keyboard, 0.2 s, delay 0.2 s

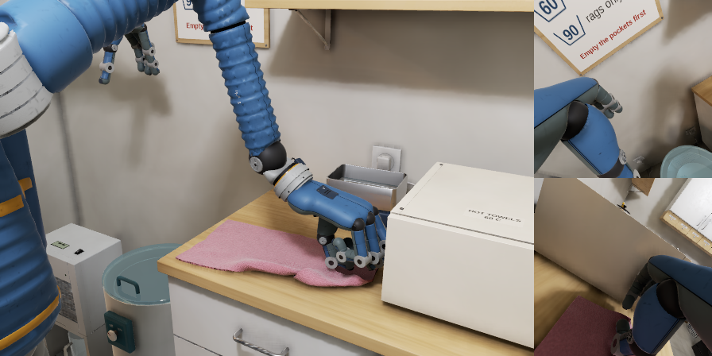R 192 570 932, 24 96 -15, 81 -28 -51, 11, tips 29 49 176, 31 101 178, 10 70 120, -18 65 107. L -400 228 1462, 0 100 0, -53 0 -85, 154, tips 26 17 196, 37 -167 198, 7 -168 200, -22 -169 194. Camera 600, 0 36 93, 100 1 0

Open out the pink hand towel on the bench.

R> a3 r23 w1 x1
